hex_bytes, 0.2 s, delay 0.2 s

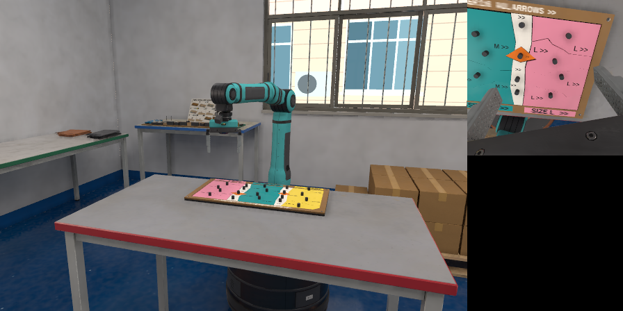R -41 274 1380, 0 100 0, -100 0 -2, 110. Base. Camera 477, 0 21 98, 100 0 0

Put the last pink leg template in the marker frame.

7F17D27817F6802828011800800800
